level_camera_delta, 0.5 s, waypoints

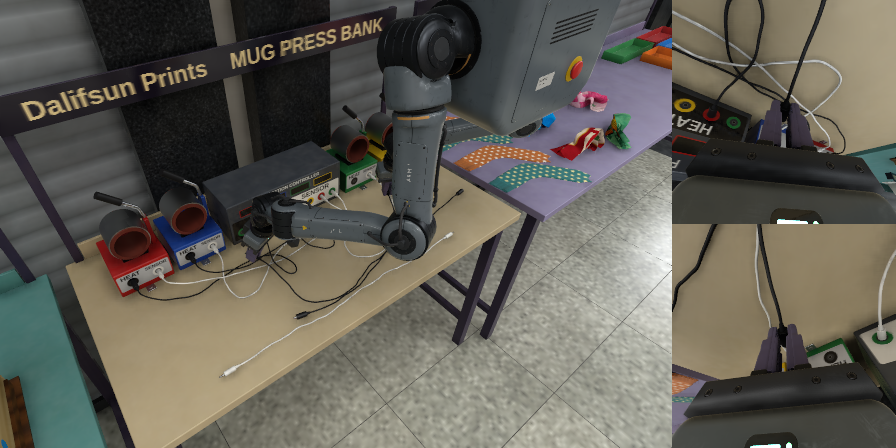R 176 849 1133, -4 97 25, -98 1 -18, 13. L -228 844 827, -33 93 16, -45 -1 -89, 13. Base. Camera 1730, 0 66 75, 100 0 0

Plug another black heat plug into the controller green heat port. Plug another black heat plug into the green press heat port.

R453518535500457500487 L489519563500541499487 B500500500
